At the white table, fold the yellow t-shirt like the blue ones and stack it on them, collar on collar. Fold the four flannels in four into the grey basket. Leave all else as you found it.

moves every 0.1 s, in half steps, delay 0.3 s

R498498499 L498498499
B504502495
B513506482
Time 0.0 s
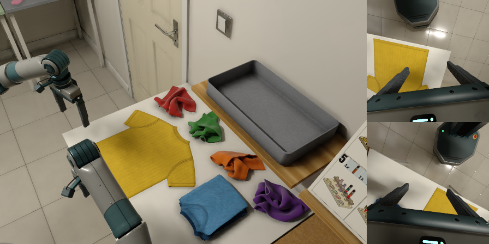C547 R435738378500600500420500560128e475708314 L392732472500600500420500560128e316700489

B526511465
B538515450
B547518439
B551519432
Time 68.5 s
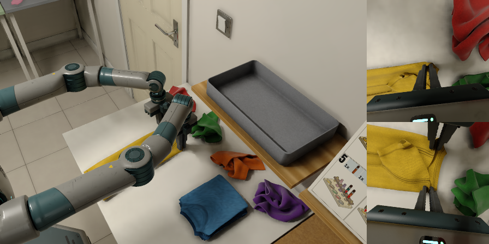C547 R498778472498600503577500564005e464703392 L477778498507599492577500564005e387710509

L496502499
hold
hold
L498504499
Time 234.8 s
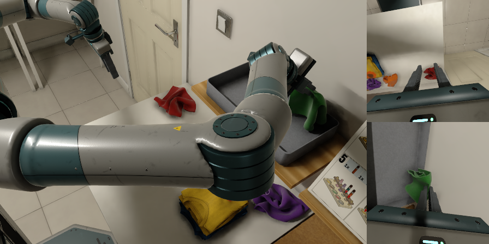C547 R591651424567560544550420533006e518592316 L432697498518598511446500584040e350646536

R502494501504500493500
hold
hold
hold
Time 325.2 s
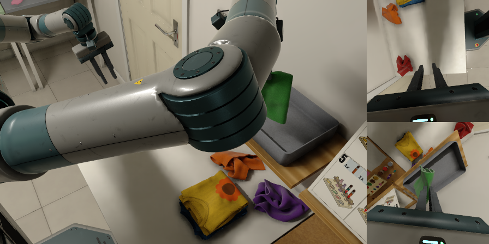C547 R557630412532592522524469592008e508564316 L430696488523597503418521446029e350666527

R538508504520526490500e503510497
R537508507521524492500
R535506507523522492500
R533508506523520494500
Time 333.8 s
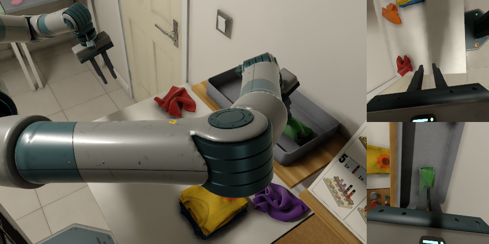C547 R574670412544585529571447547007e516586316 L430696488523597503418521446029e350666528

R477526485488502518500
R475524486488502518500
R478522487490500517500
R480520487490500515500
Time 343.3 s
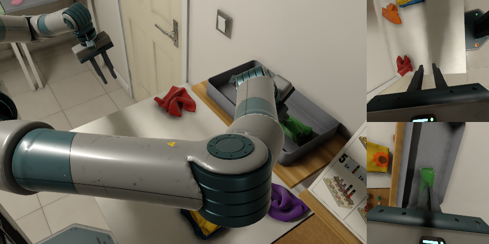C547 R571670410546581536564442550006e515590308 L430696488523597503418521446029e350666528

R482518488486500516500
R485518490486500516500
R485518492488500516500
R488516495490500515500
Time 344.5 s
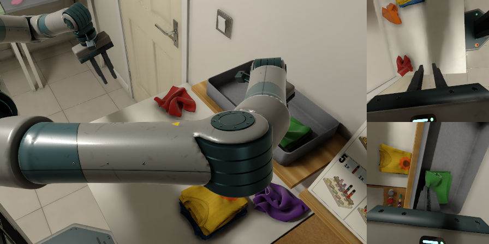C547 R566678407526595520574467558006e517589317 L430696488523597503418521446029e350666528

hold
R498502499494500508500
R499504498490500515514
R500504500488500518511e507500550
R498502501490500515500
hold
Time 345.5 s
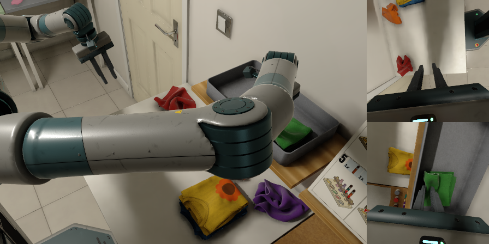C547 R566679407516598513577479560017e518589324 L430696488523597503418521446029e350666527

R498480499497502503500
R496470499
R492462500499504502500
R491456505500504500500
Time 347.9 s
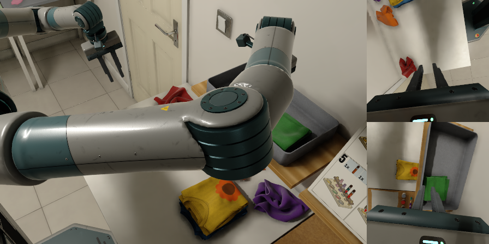C547 R554655407511597520582479554023e514579313 L438696491518598506409519462031e361656532

R432504485528496526500 L552496525515532510500e563440510
R430506488528496528500 L553496527515534510504e562442506
R429508490530496527505 L553494529516534512500e562454500
R428510493531496529500 L554496531516536512500e562470492
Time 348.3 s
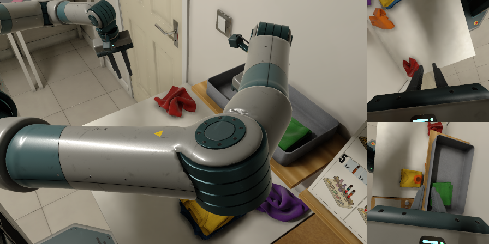C547 R543654405501595532583481552023e512583302 L446695495513599511403515479031e371648534

R430510494531496529500 L554496533516536512500e561476488
R432512495531496529500 L555496537516538512500
R440514500531496529500 L556496539517538510500
R443514503533496529500 L557498541517538508500
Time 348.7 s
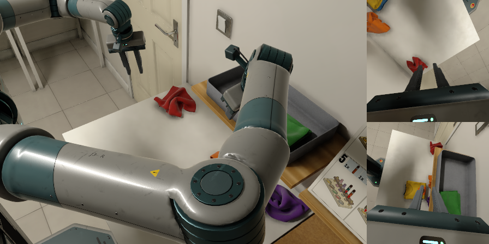C547 R532655403487587547585485551028e509591291 L456695500508598518400508500035e381641533

R450516507534496528503 L557502541517538502500
R453518509534498528500 L558506540514540496500
R457524509534500526500 L558512538512540493500
R458528511534500526497 L558516538512540491500
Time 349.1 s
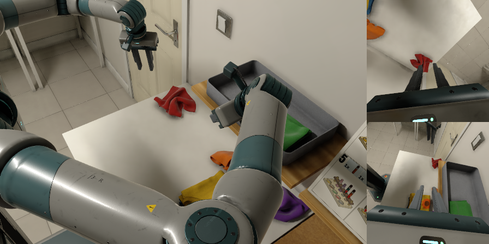C547 R522658403470572563586490551029e507601283 L467695507507596526403501525035e388638531

R460532513533502524500 L556520539512540491500
R464536514533502524500 L555524537512538491500e498502501
R466540513533502522500 L553528535510538491500e498502501
R470542512530502521500 L551530534510536491500
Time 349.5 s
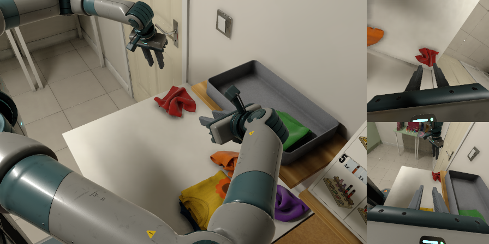C547 R515663405461553575587494550028e505611279 L477697513517594530412502547035e389638531

R474542511530502521500e501560512 L549530535510534491500
R476542513528502519504e502560516 L546530531510532491500
R476542513526500518500 L543530530508530492500
R479542514525500516500 L538530527509530494500
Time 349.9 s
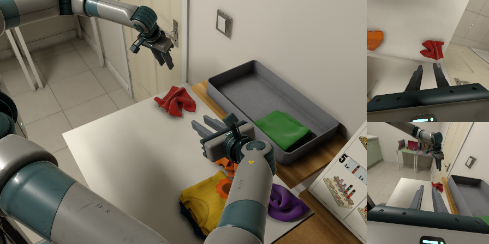C547 R511669407457536583588496548028e504621278 L485702518526592530422502562035e389639531

R481540513523500517500 L536528526509528494500
R484538510521502515500 L533526522507524494500
R487534512518502514500 L530522521507522494500
R488530509516502512503 L526520518505518495500
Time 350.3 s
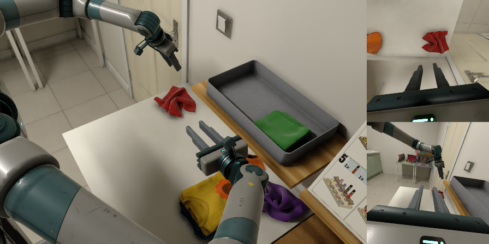C547 R507678409454516587588498547032e504631281 L494708523536589529436501577035e389641531

R489520507512500507500 L516512512503514497500
R493510504507500504497 L506506507501506498500
L500500500
R496498501500500500500
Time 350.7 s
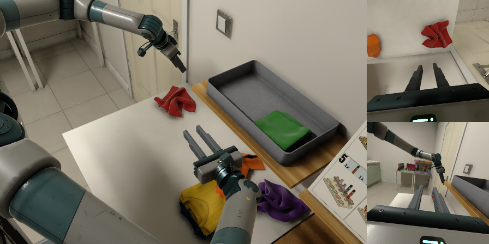C547 R506683411454504588589500546035e503640284 L499712527541587527445500583035e389642530

hold
hold
hold
hold
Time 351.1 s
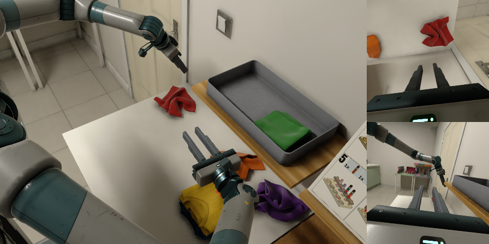C547 R506683411453503588589500547030e503641284 L499712527542587527445500584035e389643530

hold
hold
R496498499 L496498501
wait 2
R496502501 L496502501
R496510501e504512507 L496510501e504506499
R496524501e504526507 L496524501e504520499
R496540501e504542507 L496538501e506538498
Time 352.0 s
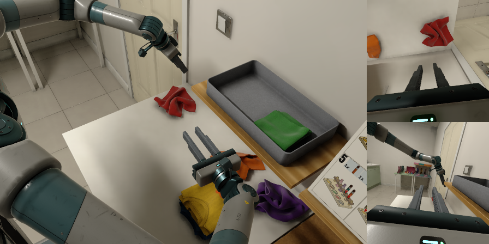C547 R506684411454503588589500547030e503641284 L499712527542587527445500584035e389643530

R498554501e502556508 L498552501e505554497
R498562501e502562508 L498562501e505560495
R498560501e502560508 L498560499e505560497
R496558499e502560506 L498560499e505560497
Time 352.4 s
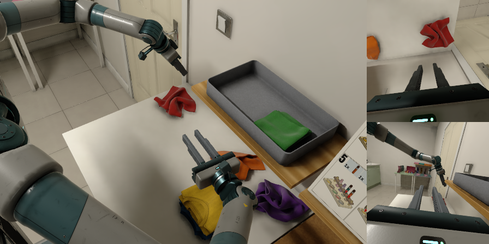C547 R505690411453503588588500547030e503646285 L499718527542587527445500584035e389647530

R496554499e502558506 L498554499e503558497
R496550499e502556506 L498550501e503554497
R498546501e502552506 L498546501e504550499
R498548501e503552505 L498546501e504550499
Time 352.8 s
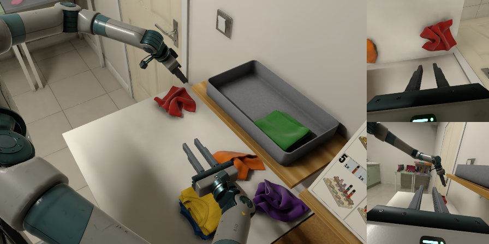C547 R505701411453503588588500547030e503656285 L499730527542587527445500584035e389657530

R498552501e503556505 L498552499e504554499
R498554501e502560506 L498556499e503558497
R498552501e502556506 L498552499e503556497
R498548501e502554506 L498548501e503554497
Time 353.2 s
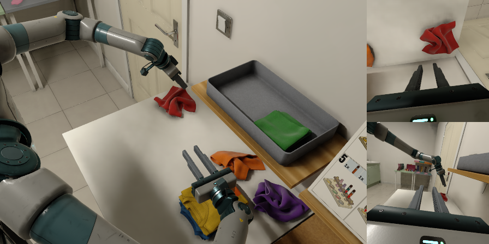C547 R505708411453503588588500547030e503664285 L499737527542587527445500584035e389666530

R496548499e503552505 L496546501e504552499
R496546499e503554503 L496548501e504552499
R498542499e502550501 L498542501e504550501
R498530501e502540501 L498530501e504540501
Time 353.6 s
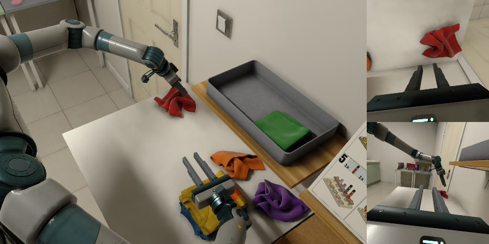C547 R505717411453503588588500547030e503673285 L499746527542587527445500584035e389675530

hold
hold
hold
hold
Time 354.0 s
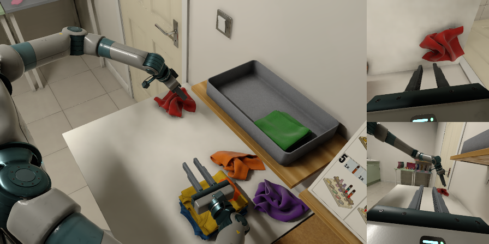C547 R506723411454503588589500546030e503680284 L499752527542587527445500584035e389682530

hold
L500502500
L505510505
L515520508
L523532515
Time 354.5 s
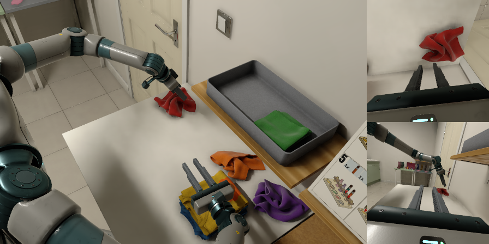C547 R505723411454503588589500547030e503680284 L499752527542587527445500584035e389682530

L529540517
L530550519
L530554521
L530558519
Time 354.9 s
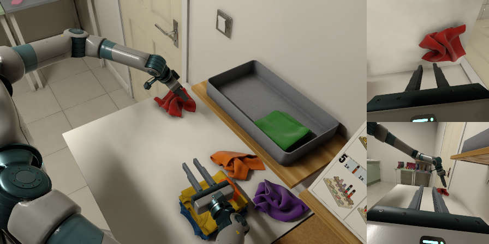C547 R505723411453503588589500547030e503680284 L502755529542587527445500584035e392684528

L526560518502502499500
L523560515
L518556514e530524471
L513550511e526520474
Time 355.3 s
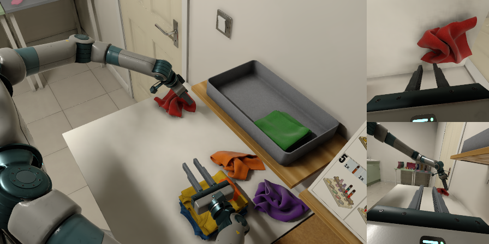C547 R505723411453503588589500547030e503680284 L508766532542587527446500584035e397689524

L508542508
L503528503
hold
hold
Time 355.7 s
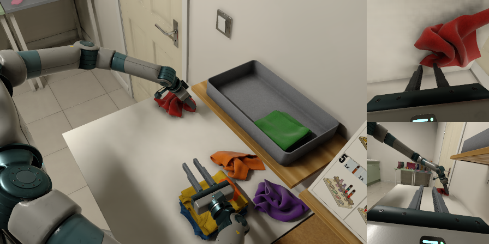C547 R505723411454503588589500547030e503680284 L511774534542587527446500584035e401692520

hold
L498500501
hold
hold
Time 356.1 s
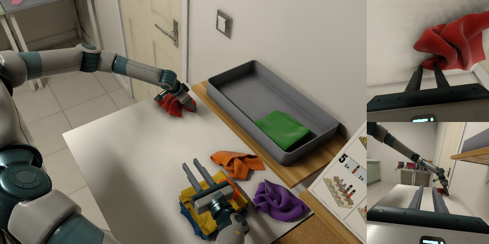C547 R505723411453503588589500547030e503680284 L511777534542587527446500584035e401693519

L498502501
hold
L499502502
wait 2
L498502501500500500493
hold
L500504500
hold
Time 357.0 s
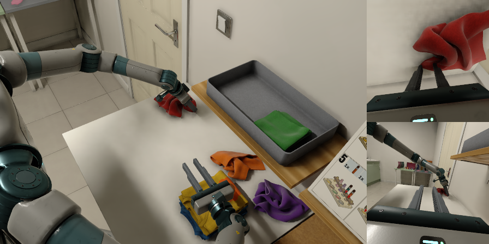C547 R505723411453503588589500547030e503680284 L512777535542587527446500584033e402693519

L498504501500500500495
hold
L496504501500500500493
hold
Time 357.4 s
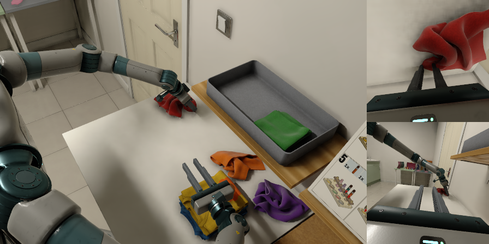C547 R505723411453503588588500547030e503680284 L512777535542586527446500584023e402693518

L496504501498500501494
hold
L496504501500500500496
hold
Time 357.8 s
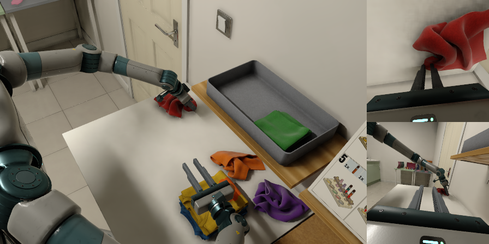C547 R505723411453503588589500547030e503680285 L512777535542586527446500584011e402693518

L496504501500500500495
L498506501
L496506501
hold
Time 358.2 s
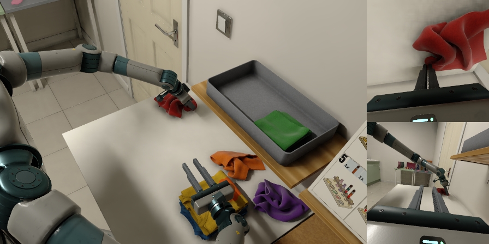C547 R505723411453503588589500547030e503680285 L512777535542586527446500584000e402693518

L496504501
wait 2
L493490498
L486480495501498502514
L481464491497498505500
L478450489496498507527
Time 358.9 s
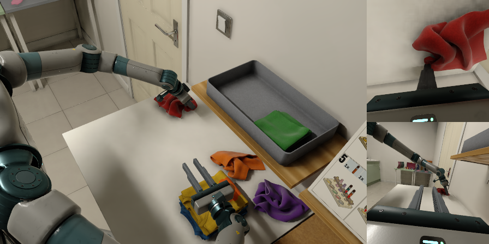C547 R505723411453503588589500547030e503680285 L512777535542587527446500584000e402693519

L480442487492500508500
L480442487492500510510
L483448490492500510500
L485456492494500510500
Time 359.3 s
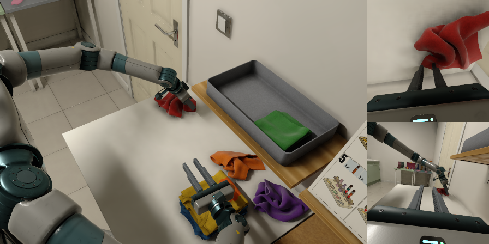C547 R505723411453503588589500547030e503680284 L509772533540588526445500584030e400690521

L488472495
hold
hold
hold
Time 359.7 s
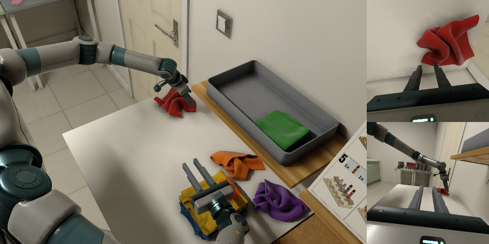C547 R505723411453503588589500547030e503680284 L507764532535591523445500584040e400686523

hold
L503502503497504505500
L506506507494508510500
L511514510490514515500
L513522511489516520500
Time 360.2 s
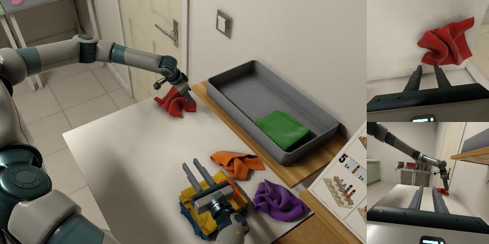C547 R505723411453503588588500547030e503680284 L507763531533592522446500584040e400685523

L516530512487518522500
L515536508487520522500
L512542507489518520500
L508544506492514515500
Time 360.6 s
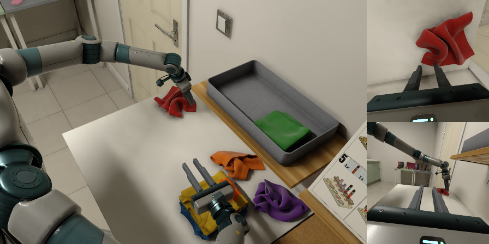C547 R505723411454503588589500547030e503680284 L509767533525596514453500588040e408684518

L505544505494510510500
L503540503498506507500
L501528502
hold
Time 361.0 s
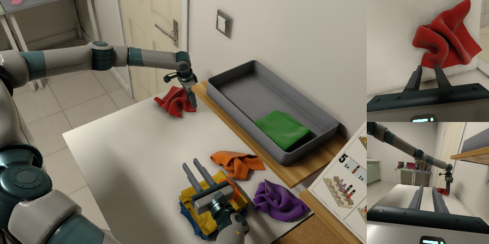C547 R505723411453503588589500547030e503680284 L512774535516598506461501592040e421686507

hold
L494498500502500499497
L494498500500500500496
hold
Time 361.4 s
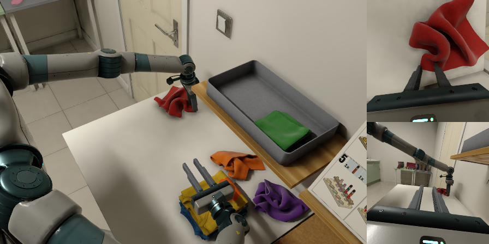C547 R505723411453503588589500547030e503680284 L512778535515599505463501593040e426687501

L495498497500502500503
L495496497
hold
hold
